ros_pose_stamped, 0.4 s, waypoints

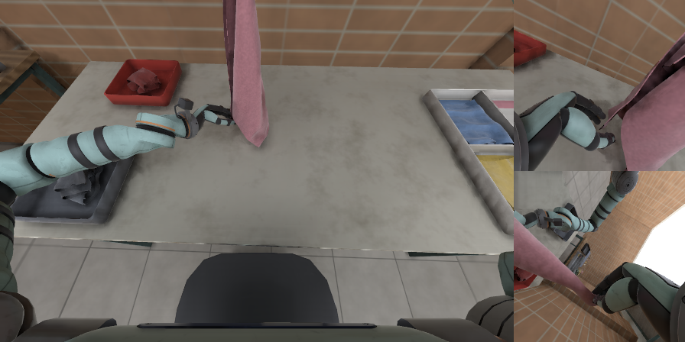R 560 34 415, 73 61 -31, -64 77 0, 0, tips 8 39 102, 15 45 105, 4 43 105. L 555 75 79, 14 -91 -40, -94 -25 24, 26, tips 13 -20 105, 18 -59 106, 3 -59 105. Base. Head 0 49. Camera 192 1 450, 46 0 -89, 0 -100 0
right_pose: {position: {x: 0.5603, y: 0.0341, z: 0.4155}, orientation: {x: -0.277, y: 0.760, z: 0.200, w: 0.552}}
right_gripper: {position: 0.0000}
right_thumb: {thumb_x: 0.0084, thumb_y: 0.0391, thumb_z: 0.1018}
right_index: {index_x: 0.0150, index_y: 0.0450, index_z: 0.1047}
right_middle: {middle_x: 0.0035, middle_y: 0.0433, middle_z: 0.1046}
left_pose: {position: {x: 0.5553, y: 0.0749, z: 0.0792}, orientation: {x: 0.701, y: -0.454, z: 0.366, w: 0.410}}
left_gripper: {position: 0.0263}
left_thumb: {thumb_x: 0.0130, thumb_y: -0.0199, thumb_z: 0.1046}
left_index: {index_x: 0.0177, index_y: -0.0588, index_z: 0.1059}
left_middle: {middle_x: 0.0035, middle_y: -0.0588, middle_z: 0.1052}
base: {forward: 0.0000, left: 0.0000, turn_left: 0.000}
head: {pan: 0.000, tilt: 0.849}

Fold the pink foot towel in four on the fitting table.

right_pose: {position: {x: 0.5602, y: 0.0346, z: 0.4155}, orientation: {x: -0.275, y: 0.762, z: 0.198, w: 0.552}}
right_thumb: {thumb_x: 0.0154, thumb_y: 0.0562, thumb_z: 0.0936}
right_index: {index_x: 0.0167, index_y: 0.0307, index_z: 0.0981}
right_middle: {middle_x: 0.0038, middle_y: 0.0381, middle_z: 0.1015}
left_pose: {position: {x: 0.5576, y: 0.0671, z: 0.0817}, orientation: {x: 0.701, y: -0.455, z: 0.365, w: 0.410}}
left_thumb: {thumb_x: 0.0132, thumb_y: -0.0194, thumb_z: 0.1048}
left_index: {index_x: 0.0178, index_y: -0.0586, index_z: 0.1049}
left_middle: {middle_x: 0.0034, middle_y: -0.0602, middle_z: 0.1050}
base: {forward: -0.0001, left: 0.0003, turn_left: 0.000}
head: {pan: -0.007, tilt: 0.850}
